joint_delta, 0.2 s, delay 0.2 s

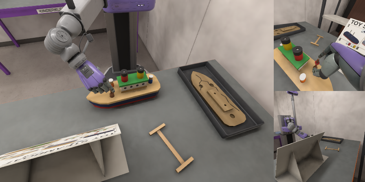R joints 23 83 184 44 -76 -48, 717 -123 135, -18 38 -91, 91 42 0, 21, tips 15 20 122, 15 75 123, 6 37 87, -9 31 78, -18 32 70. Torso joints 709. Base. Camera 1102 -80 574, -61 11 -79, 17 99 1

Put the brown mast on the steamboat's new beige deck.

R499561482482475552499t500500500i500500499m500500500r500500499l501500500 B500500500
